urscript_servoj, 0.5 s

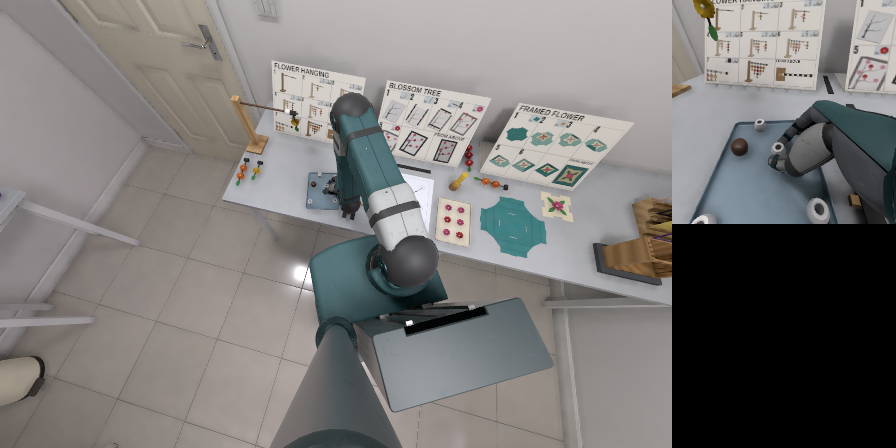R joints -5 75 119 -68 56, 523 79 23, 39 53 -75, 81 -59 0, 8, tips 15 30 124, 15 62 125, 7 43 69. Torso joints 750. Base. Camera -5 161 915, 35 -8 -93, -22 -97 0
servoj([-0.0924, 1.3169, 2.0769, -1.1788, 0.9696])
rq_move(234)
set_thumb([0.015, 0.030, 0.124])
set_index([0.015, 0.062, 0.125])
set_middle([0.007, 0.043, 0.069])
set_torso([0.750])
set_base([0.000, 0.000, 0.0000])

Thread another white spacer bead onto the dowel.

servoj([-0.0876, 1.1600, 2.1400, -1.1579, 1.3640])
rq_move(255)
set_thumb([0.016, 0.035, 0.123])
set_index([0.015, 0.058, 0.124])
set_middle([0.007, 0.044, 0.066])
set_base([0.000, 0.000, -0.0002])
